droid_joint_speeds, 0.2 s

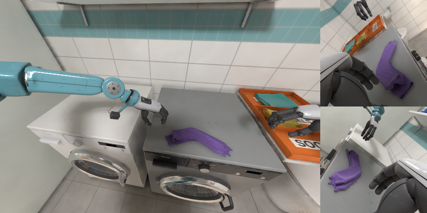R joints 130 78 -123 85 -34 70 102, 475 -387 160, 8 23 -97, 29 92 25, 51, tips 15 14 124, 21 80 125, 4 80 125. L joints 120 44 -119 111 121 -27 -29, 478 76 116, 4 -17 -98, -26 95 -17, 42, tips 15 -18 125, 21 -75 125, 4 -75 125. Torso joints 255. Base. Head 9 40. Camera 173 13 469, 76 11 -65, 15 -99 0

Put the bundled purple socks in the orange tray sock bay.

[-0.10, -0.14, 0.01, 0.35, -0.12, -0.39, 0.22, 0.48, 0.000, 0.000, 0.000, 0.000, 0.000, 0.000, 0.000, 0.000, 0.000, 0.00, 0.00, 0.00, 0.00, 0.00, 0.00, 0.00, 0.56, 0.000, 0.000, 0.000, 0.000, 0.000, 0.000, 0.000, 0.000, 0.000, 0.000, 0.000, 0.000, 0.00, 0.00, 0.00]
